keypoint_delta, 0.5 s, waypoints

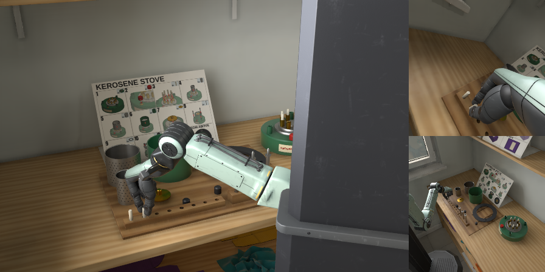R -178 664 1023, 0 100 0, -74 0 67, 0, tips 19 41 149, 22 65 151, 8 52 89, -14 49 79. Base. Camera 721, -1 41 91, 100 2 0

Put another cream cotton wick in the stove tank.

R502480502500500500500500500t501512496i501491496m500500492r500500493 B500500500
